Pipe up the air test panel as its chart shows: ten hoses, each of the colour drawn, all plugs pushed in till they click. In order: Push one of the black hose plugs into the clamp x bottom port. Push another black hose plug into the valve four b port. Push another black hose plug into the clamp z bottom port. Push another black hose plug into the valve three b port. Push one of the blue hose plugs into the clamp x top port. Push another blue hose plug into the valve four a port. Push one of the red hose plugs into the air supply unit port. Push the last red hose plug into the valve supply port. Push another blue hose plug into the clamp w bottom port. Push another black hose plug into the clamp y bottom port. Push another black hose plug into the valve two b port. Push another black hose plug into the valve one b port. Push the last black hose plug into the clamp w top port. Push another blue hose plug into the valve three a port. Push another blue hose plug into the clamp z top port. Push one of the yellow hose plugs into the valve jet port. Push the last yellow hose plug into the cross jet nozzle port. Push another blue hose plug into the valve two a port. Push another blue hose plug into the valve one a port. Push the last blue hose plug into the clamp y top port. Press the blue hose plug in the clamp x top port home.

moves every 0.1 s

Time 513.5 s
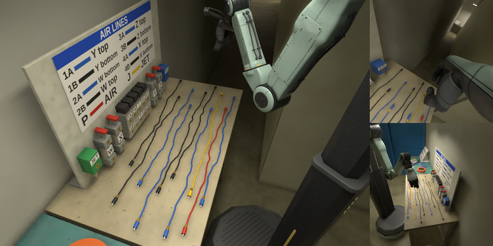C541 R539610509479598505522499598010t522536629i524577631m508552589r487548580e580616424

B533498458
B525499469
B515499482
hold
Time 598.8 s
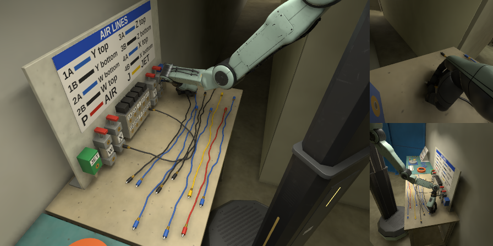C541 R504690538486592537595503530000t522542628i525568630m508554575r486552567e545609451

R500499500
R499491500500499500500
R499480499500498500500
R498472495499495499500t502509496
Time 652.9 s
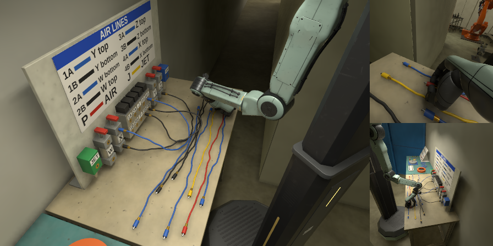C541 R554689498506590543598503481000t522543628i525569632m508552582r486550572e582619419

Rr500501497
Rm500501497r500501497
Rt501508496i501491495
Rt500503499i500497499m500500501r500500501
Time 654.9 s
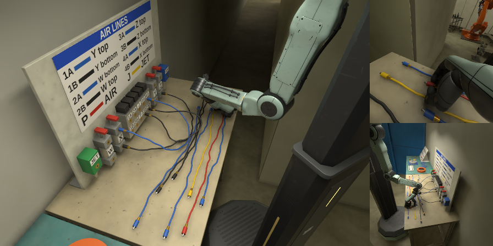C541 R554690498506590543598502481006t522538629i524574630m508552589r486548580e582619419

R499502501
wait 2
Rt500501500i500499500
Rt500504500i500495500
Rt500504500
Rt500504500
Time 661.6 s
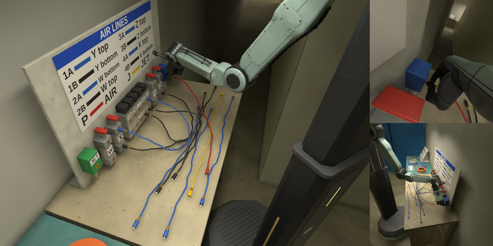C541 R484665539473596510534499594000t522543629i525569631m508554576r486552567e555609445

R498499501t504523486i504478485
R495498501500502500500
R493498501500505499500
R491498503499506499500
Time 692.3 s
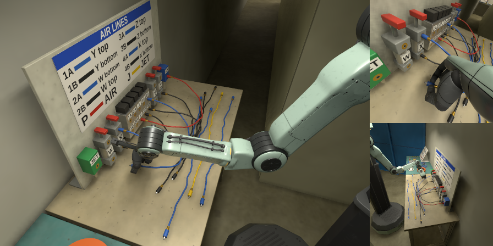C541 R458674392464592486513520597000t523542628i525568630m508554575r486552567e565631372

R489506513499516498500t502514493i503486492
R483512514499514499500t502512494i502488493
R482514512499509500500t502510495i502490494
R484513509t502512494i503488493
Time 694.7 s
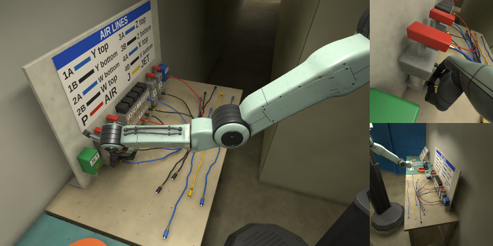C541 R439680402466594492536520591000t522542628i525568630m508554575r486553566e536608375

R498500501t504515492i503485490m500500501r500499501
Rt503518491i502483489
R498499501t504520489i503481487
Rt504521489
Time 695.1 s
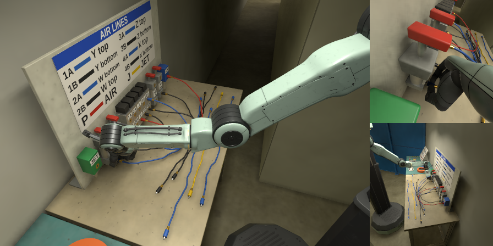C541 R439680402466594492536520591000t523542628i525568630m508554576r486552567e536608375

Ri504480487
R497499502500501500500
R494499503500504499500
R492499503499505499500
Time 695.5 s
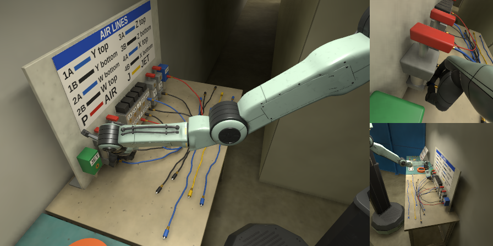C541 R438680402467594493539520590000t522542628i524568631m508554576r486552567e534605375

R490498504499506499500
R491498504
R494499503500502500500
hold
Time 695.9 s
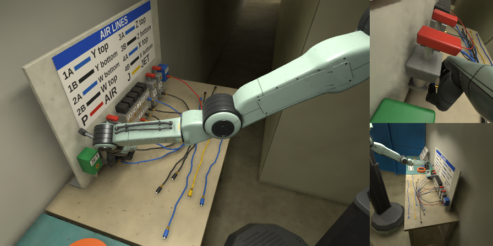C541 R437680403467594495544520588000t520543628i524568631m508554576r486552567e529599375

hold
R498499502t505514493i503485490
R500499501t502504498i501495497
Rt499500500i499500500
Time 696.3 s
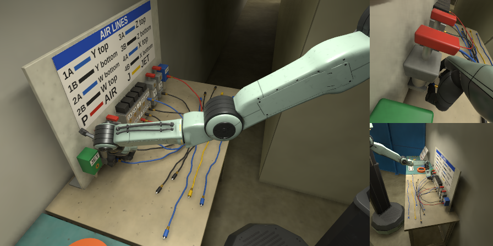C541 R437680403467594495544520588000t521542628i526568631m508554576r486552567e530601375

R499498501t499499499i498501500
R500499501i499502500
Rt500499500
Rt500496500i499504500
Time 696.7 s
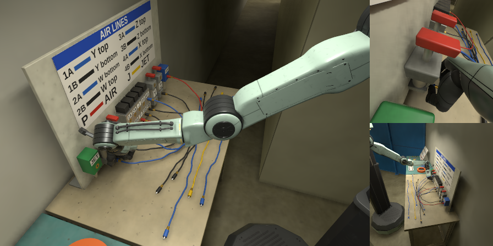C541 R437680403467594495544520588002t520541628i525570631m508554576r486552567e530601376

Rt501492501i499507500m500499505r500498504
Rt502494501m500499507r500497507
Rt501498501m500500507r500497508
R503492499t501501500m500500507r500499507
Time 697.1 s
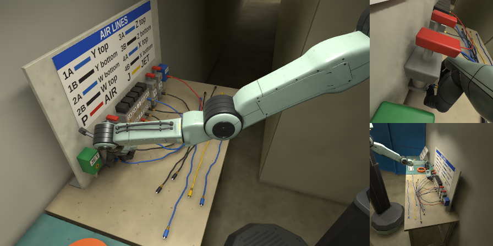C541 R437679403467594495544520588011t522535629i524577631m508553583r486548575e530601376

R507481498m500499506r500500505
R511472497m500499505r500500504
R513467497r500500502
R515465499500501500500
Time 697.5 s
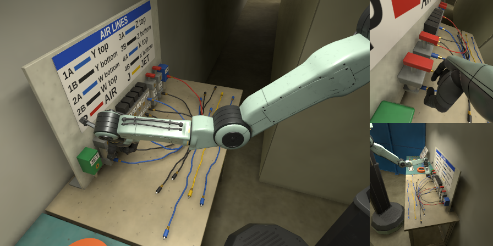C541 R442666402466594495544521588010t522536628i524577631m508552589r486548579e537609375

R518464507500503500500
R521465518501505500500
R522473530502507500500
R523483539502509500500
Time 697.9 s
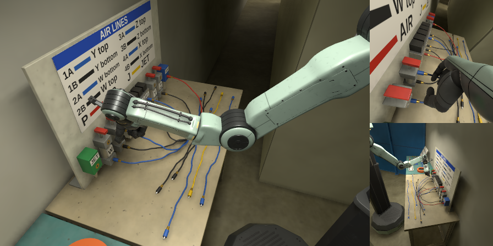C541 R451653412465594499551520584010t522536628i524577631m508552589r486548579e542614378

R521491544502510500500
R520496547502510500500
R520498547502510500500
R520497547502510500500
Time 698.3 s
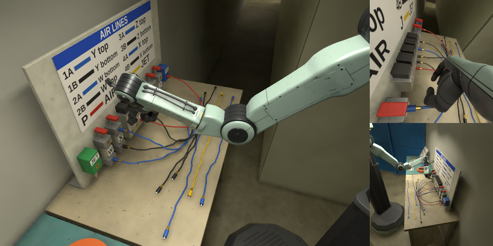C541 R459651433465593507563518576010t522536628i524577631m508552589r486548579e545616386

R521495546503510500500
R522495545503509501500
R523497544503509501500
R523499545503510500500
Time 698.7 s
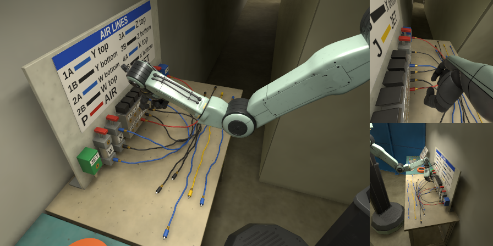C541 R469649454465593515573516566010t522536628i524577631m508552589r486548579e547616394

R525500545503510500500
R527500544502510500500
R531500540502509500500
R534500536503509500500
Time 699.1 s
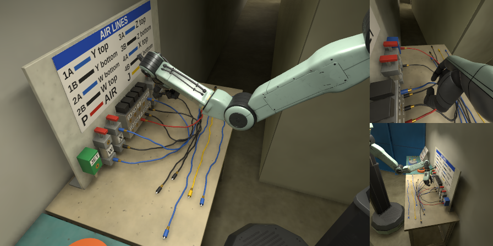C541 R482649473468592523582515556010t522536628i524577631m508552589r486548579e551616402

R537501534503509500500
R537501534502509499500
R537501534502508499500
R538502533502508500500
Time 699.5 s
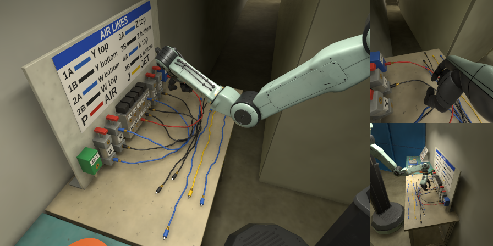C541 R498650489472591529588513545010t522536628i524577631m508552589r486548579e557619408

R539503532502509500500
R539503533503509499500
R539502534503508499500
R538501533502508499500
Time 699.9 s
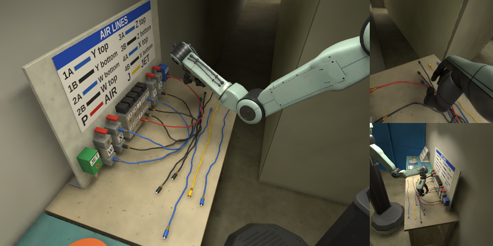C541 R516651504476590536593511534010t522536628i524577631m508552589r486548579e564620414

R535503533502509499500
R532507532502509499500
R531516529502508499500
R527524524502506500500
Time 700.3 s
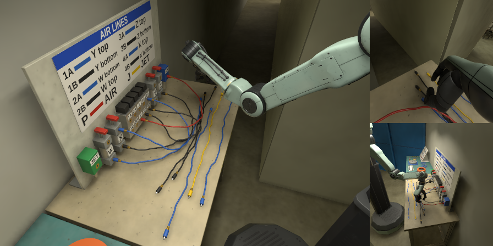C541 R530656519482590540597510522010t522536628i524577631m508552589r486548579e568619421

R517528513502503500500
R507526504
R501515499501501500500
R499504499
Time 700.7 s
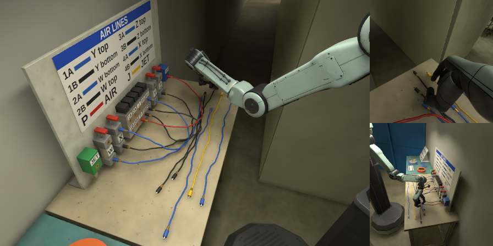C541 R533665521483589542598510520010t522536628i524577631m508552589r486548579e570619422

R499500499500500500500
R500500500
R500501500
R500506500e500505500
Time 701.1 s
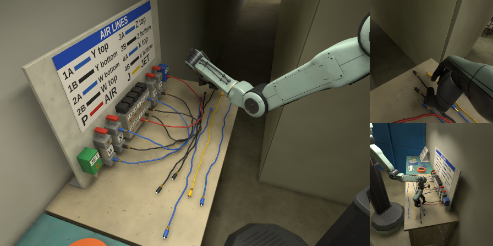C541 R533665521483589542598510520010t522536628i524577631m508552589r486548579e570619422

R500513500e500513500
R500517500e500518500
R500515500e500517500
R500509500e500510500
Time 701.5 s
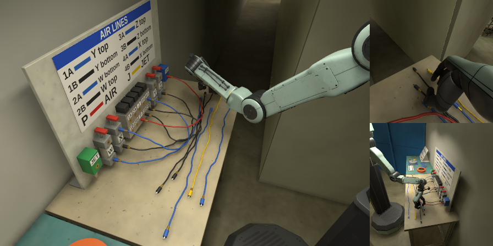C541 R533672521483589542598510520010t522536628i524577631m508552589r486548579e570626422

hold
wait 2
R500500500
hold
hold
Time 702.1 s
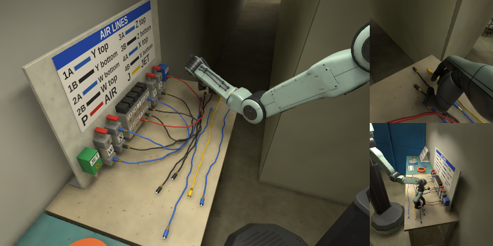C541 R533672521483589542598510520010t522536628i524577631m508552589r486548579e570627422

hold
hold
R498508509500499498500
R497517518500499497500
R497519519500499497500
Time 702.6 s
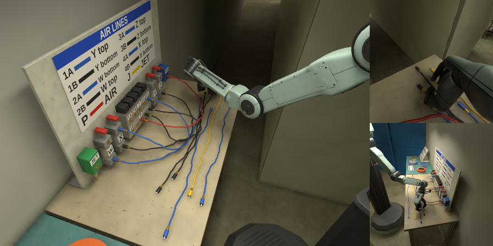C541 R533676525484590542598507521010t522536628i524577631m508552589r486548579e568623425

R497518518501498497500
R498517517
R498518514500499498500
R498519509
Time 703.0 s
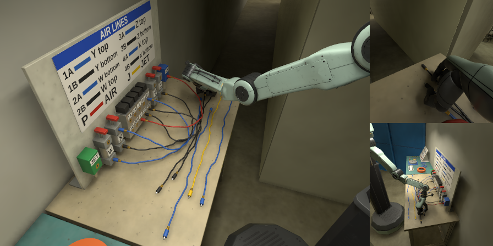C541 R531685533488590542597503523010t522536628i524577631m508552589r486548579e563615433

R499517504
R500513501
R500507500
hold
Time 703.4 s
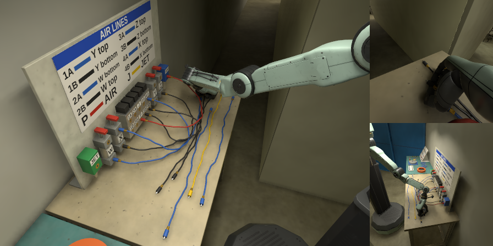C541 R531690533488590542597503523010t522536628i524577631m508552589r486548579e561609436

R500504500
hold
Ri499500500
hold
Rt500503500i500497500
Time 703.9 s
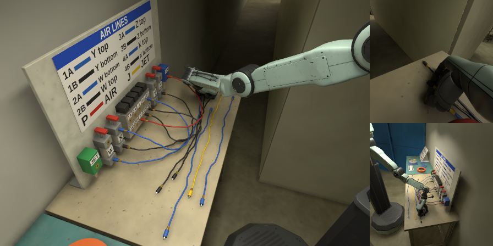C541 R531690533488590542597502523010t522536628i523577631m508552589r486548579e560608437

R500503499t500505500i500495500
Rt500504500
Ri500499500
Rt500501500
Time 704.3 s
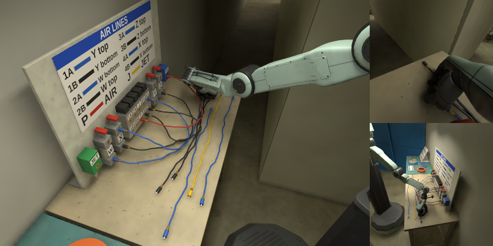C541 R532690533488590542597502523005t522540629i524575631m508552589r486548579e560609436

Rt500501500
Rt500502500
Rt500503500
Rt500503500
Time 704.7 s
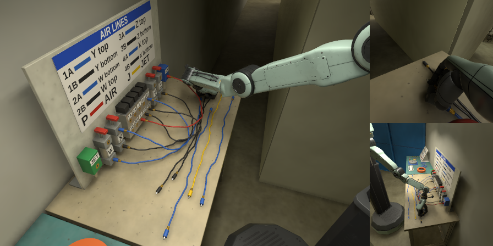C541 R531690533488590542597502523003t522542629i524576631m508552589r486548579e560609436

Rt500498500
Rt501505497i501492497m500500499r500500499
Rt502514492i503484492m500500496r500500497
Rt503521488i504478488r500500496
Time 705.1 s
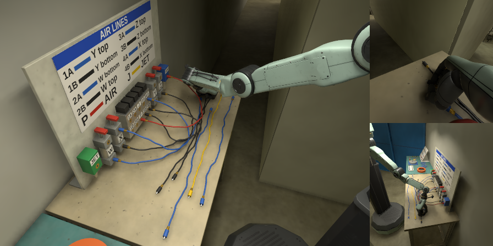C541 R532690533488590542597502523000t523545627i524572629m508552587r486548578e560609436

Rt503519490m500500496
Ri503481489m500500496r500500497
Rt503519489m500500496r500500497
Rt503520489i502480489m500500496r500501497
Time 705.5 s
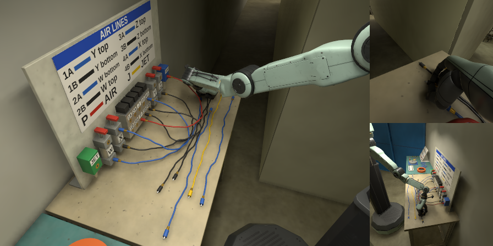C541 R531690533488590542597503523000t522546627i525572630m508553582r486548574e560609436

Ri503480488m500500496r500501497
hold
Rt504520488i504479488m500501497r500501497
hold
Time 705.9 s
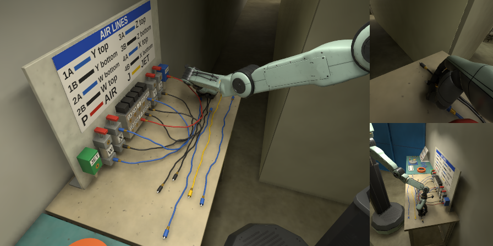C541 R531690533488590542597502523000t521546628i525571630m508553578r486550570e560609437

R500499499
R500489501t504521488m500501499r500501498
R501476502
R502465501t504519489i503480488r500502498
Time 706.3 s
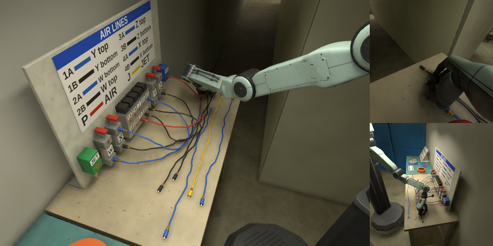C541 R531686534488590542597503523000t522546628i525571631m508554576r486551568e562613434

R503460500t504521487i503478486
R500456499500499500500
R496454496500497499500
R489456491500492499500
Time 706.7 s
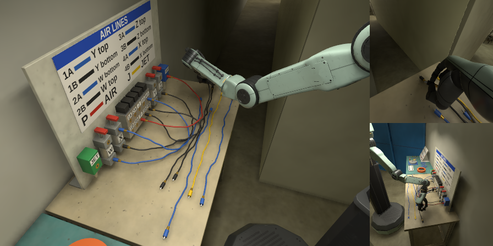C541 R531665533486590542597503525000t522546628i526571631m508554576r486552567e565617431

R483461486499488499500
R479471482498485499500
R477483480498483498500
R476492479499483498500
